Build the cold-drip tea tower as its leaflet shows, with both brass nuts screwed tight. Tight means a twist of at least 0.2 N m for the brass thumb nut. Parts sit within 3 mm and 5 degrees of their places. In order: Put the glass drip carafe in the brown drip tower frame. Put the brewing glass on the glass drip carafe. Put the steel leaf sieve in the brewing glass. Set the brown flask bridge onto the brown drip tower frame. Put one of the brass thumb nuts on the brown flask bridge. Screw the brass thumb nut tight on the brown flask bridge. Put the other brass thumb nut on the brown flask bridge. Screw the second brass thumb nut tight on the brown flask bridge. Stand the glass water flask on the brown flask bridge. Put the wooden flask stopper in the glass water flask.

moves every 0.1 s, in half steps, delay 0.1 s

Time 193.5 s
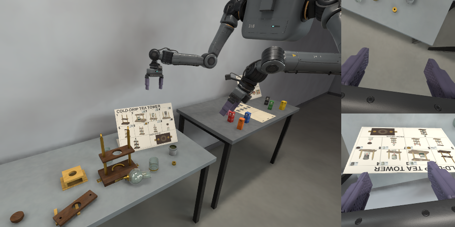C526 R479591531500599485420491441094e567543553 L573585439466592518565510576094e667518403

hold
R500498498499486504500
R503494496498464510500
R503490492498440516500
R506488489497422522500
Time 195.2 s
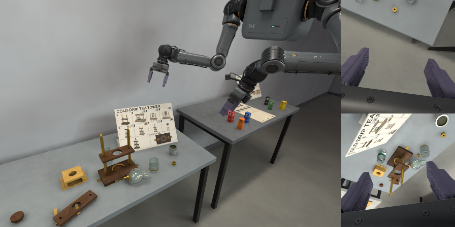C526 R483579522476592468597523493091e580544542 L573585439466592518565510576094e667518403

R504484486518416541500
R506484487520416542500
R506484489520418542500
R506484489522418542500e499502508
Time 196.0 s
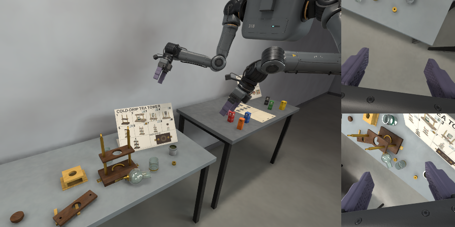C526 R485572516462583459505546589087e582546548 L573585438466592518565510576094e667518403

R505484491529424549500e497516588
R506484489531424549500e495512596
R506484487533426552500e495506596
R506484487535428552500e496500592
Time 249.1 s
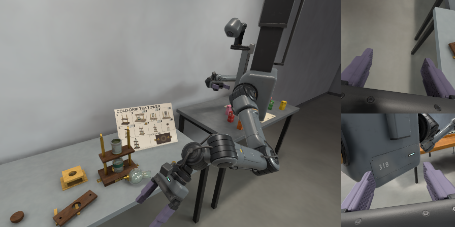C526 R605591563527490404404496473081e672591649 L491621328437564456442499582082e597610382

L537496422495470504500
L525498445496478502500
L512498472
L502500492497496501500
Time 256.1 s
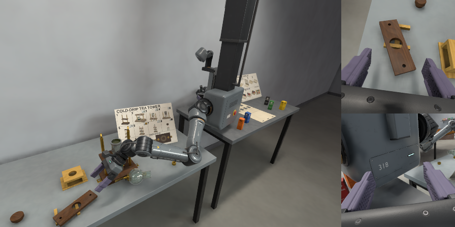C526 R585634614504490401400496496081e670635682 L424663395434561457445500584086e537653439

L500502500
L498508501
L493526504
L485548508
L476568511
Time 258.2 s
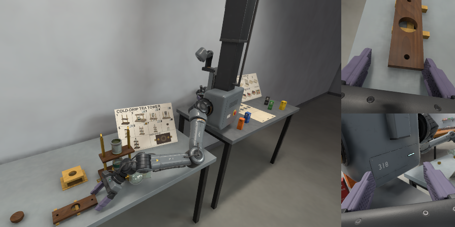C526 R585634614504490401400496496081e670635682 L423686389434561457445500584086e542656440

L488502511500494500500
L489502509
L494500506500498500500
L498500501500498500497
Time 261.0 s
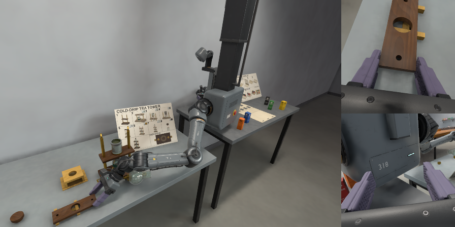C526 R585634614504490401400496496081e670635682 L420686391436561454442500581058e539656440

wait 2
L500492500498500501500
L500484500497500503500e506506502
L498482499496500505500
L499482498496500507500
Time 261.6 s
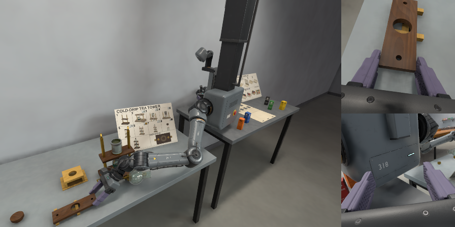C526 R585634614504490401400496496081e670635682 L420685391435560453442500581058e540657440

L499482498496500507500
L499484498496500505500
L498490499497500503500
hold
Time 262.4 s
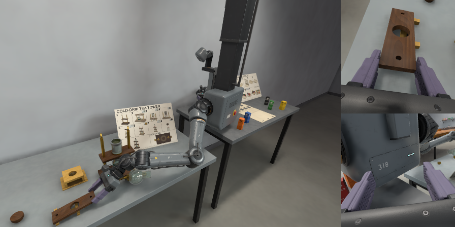C526 R585634614504490401400496496081e670635682 L420680391432555451442500581058e542657440

L497482497496502505500
L497484497496500505500
L497482497496500507500e503508503
L496482499494500506500e502514507
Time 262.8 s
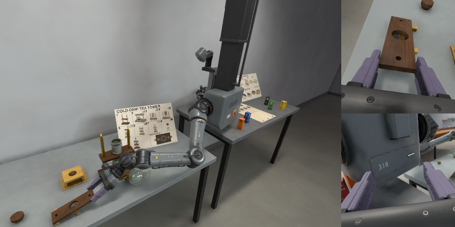C526 R585634614504490401400496496081e670635682 L419676390430550450442500581058e543657440

L496484499496500505500e500514508
L495484496496500505500e498512508
L495484494496500507500
L495484496496500507500
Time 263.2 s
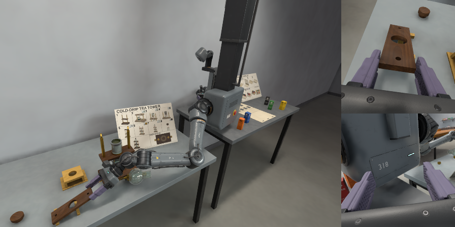C526 R585634614504490401400496496081e670635682 L418672389428545448442500581058e543660442

L495484496496500505500
L493482496494500505500
L491482495494500506500
L493484496496500507500
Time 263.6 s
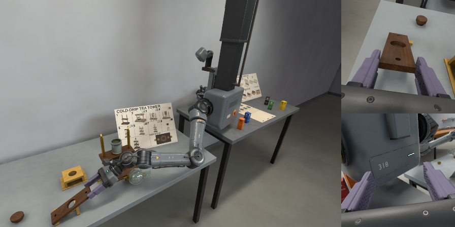C526 R585634614504490401400496496081e670635682 L416669389426540447442501581058e543659441

L495486494496500505500
L494486494496500505500
L491484495496500505500
L493484496496500505500
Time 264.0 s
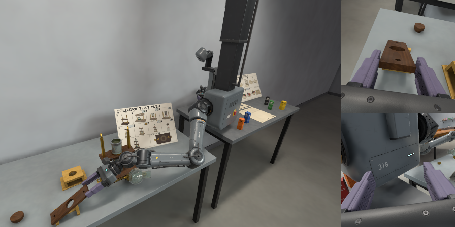C526 R585634614504490401400496496081e670635682 L415665387424536446442500581058e542658441

L497492497
L499498498499500502500
hold
hold
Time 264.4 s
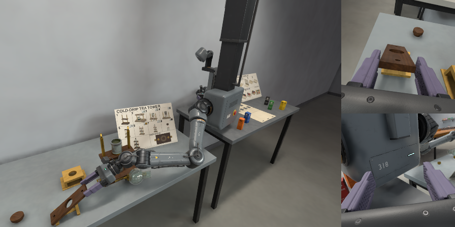C526 R585634614504490401400496496081e670635682 L414664387424534445442500581058e542658441

L500500500500500500490
hold
hold
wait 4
L498480499
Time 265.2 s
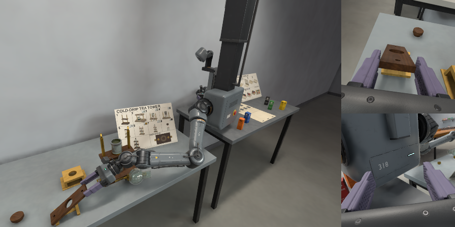C526 R585634614504490401400496496081e670635682 L414664387424534445442500581057e542658441

L492464500
L467468492499504504500
L442480484499506510500
L430492483498508512500
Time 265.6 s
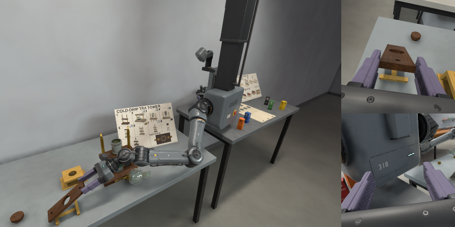C526 R585634614504490401400496496081e670635682 L410659386422533447444499583057e536654440

L428498482499508510500
L430502483500508508500
L429504485500506508500
L431508485498504508500
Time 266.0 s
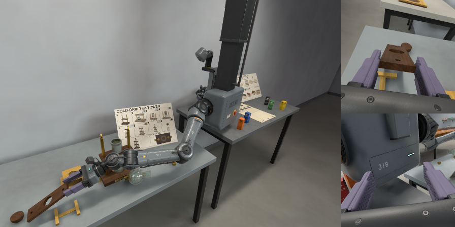C526 R585634614504490401400496496081e670635682 L394659382417527452449495586057e521648442

L433512488498504506500
L447512490
L460510494
L467516498
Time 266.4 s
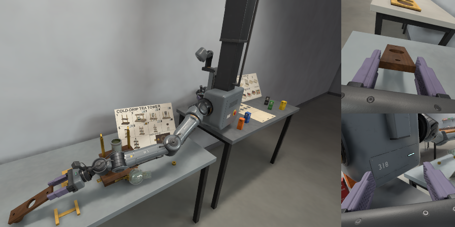C526 R585634614504490401400496496081e670635682 L380661379415524454451494587057e505640449

L476508495
L490498493
hold
hold
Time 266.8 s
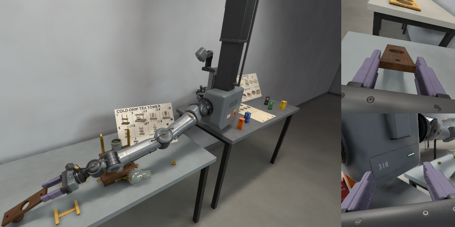C526 R585634614504490401400496496081e670635682 L376662378415524453451494587057e498636454

hold
L500506500
L499510502
L499510502
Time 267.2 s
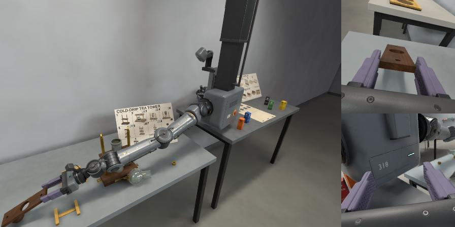C526 R585634614504490401400496496081e670635682 L377663378415524453451494587057e497636454

L502512501501500498500
L508504502504500495500
L513494506507502492500
L515490507509502490500
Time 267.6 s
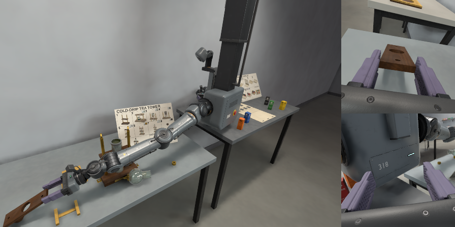C526 R585634614504490401400496496081e670635682 L377664379415526454451494587057e501637451

L515488507509502490500
L512490508507502490500
L510490507507500492500
L507494504504500495500
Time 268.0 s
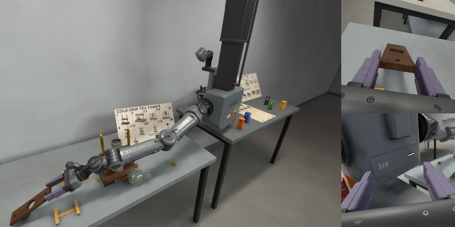C526 R585634614504490401400496496081e670635682 L380662380417534457452492587057e503636449

hold
hold
hold
L504494501504500495500
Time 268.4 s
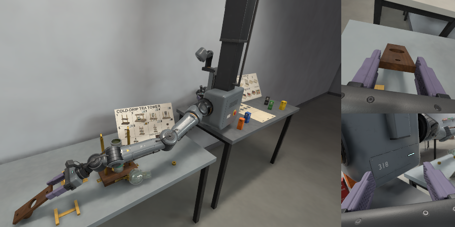C526 R585634614504490401400496496081e670635682 L381661381417537457451492587057e504635448

L507488504509502490500
L508486507510502488500
L511488512508500488500
L521490519507500492500
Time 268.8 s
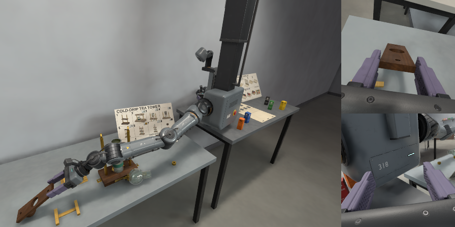C526 R585634614504490401400496496081e670635682 L383659382420545460451490587057e504631448

L532494525506502495500
L540498527505502497500
L542498527504502499500
L541498529502504501500
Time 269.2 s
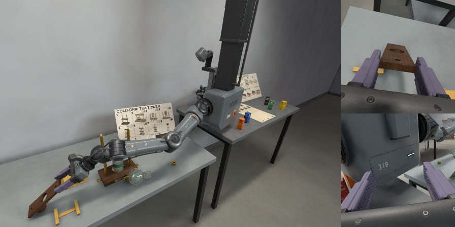C526 R585634614504490401400496496081e670635682 L390658387422550463452489587057e514639443

L541498529502504501500
L543500530504504501500
L544500528
L544500526504504501500
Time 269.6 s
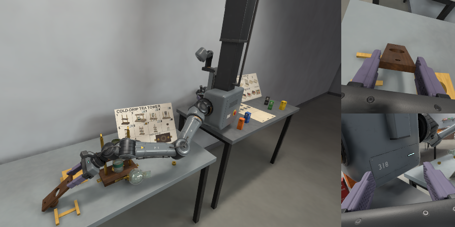C526 R585634614504490401400496496081e670635682 L400657394421550466454487588057e525647440

L544500526506506502500
L545502524505506504500
L545502522505506504500
L545502522508508502500e536532505
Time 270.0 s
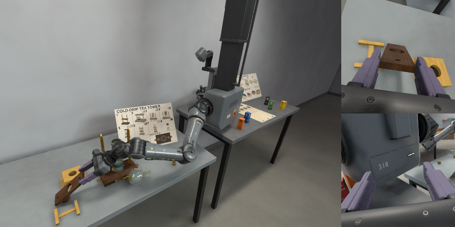C526 R585634614504490401400496496081e670635682 L409657398419550469457484589057e532652440

L544502520506510502500
L535500517500514500500
L523498513494518498500
L516498509490520497500
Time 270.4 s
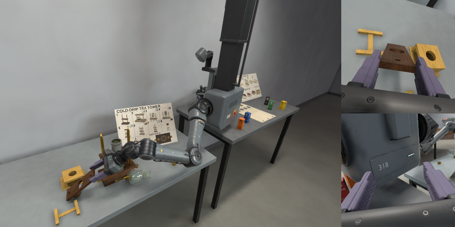C526 R585634614504490401400496496081e670635682 L419658403417550477464481591057e539657440

L513498506490522497500
L515498505490522499500
L518498503490520499500
L518500501490520499500
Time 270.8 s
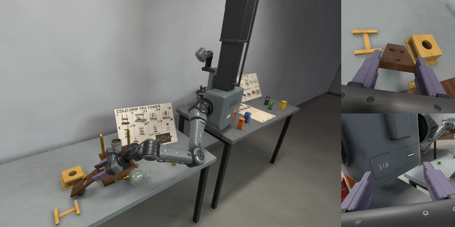C526 R585634614504490401400496496081e670635682 L423657404414550488481490598057e544655439

L518500501487520500500
L520502502487520502500e507510504
L521502500489520503500e498514508
L525502499491520501500e503506503
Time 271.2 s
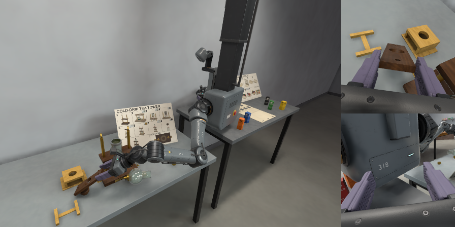C526 R585634614504490401400496496081e670635682 L427657405413549497496499600057e545656439

L533502495491516501500
L542502494496510501500
L548500494
L552500495
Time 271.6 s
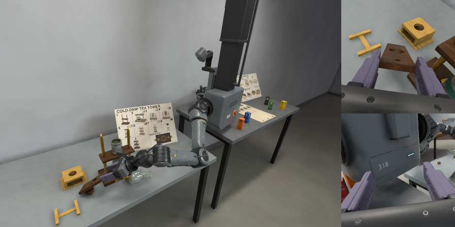C526 R585634614504490401400496496081e670635682 L435658404412548504506504600057e551656439

L552500495500500500500e544502501
L552500495
L550500494
L545500495
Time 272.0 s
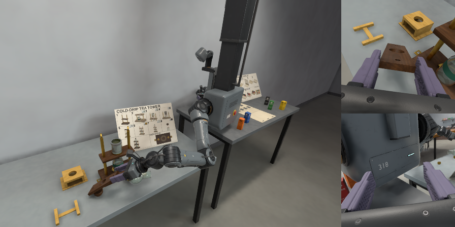C526 R585634614504490401400496496081e670635682 L445658403412548503506504600057e558657439

L539498495
L518486497499500502500
L494472500501500504500
L485458500502500513500
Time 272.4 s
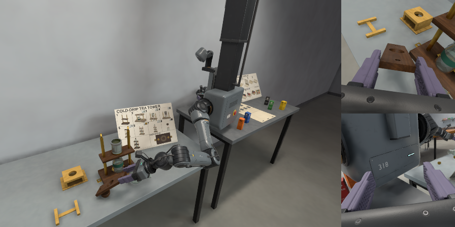C526 R585634614504490401400496496081e670635682 L453657402412548503506504600057e564658440

L487450500503498524500
L491448501506498529500
L493448502508498530500e484534518
L496458501505498525500
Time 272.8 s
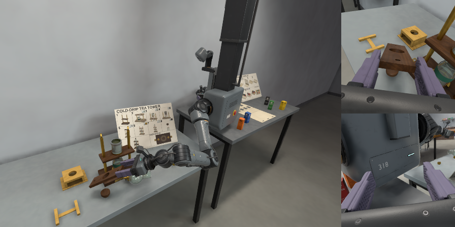C526 R585634614504490401400496496081e670635682 L451645402405531504505502600057e561662443

L496470501503500518500
L498484499501500509500
hold
hold
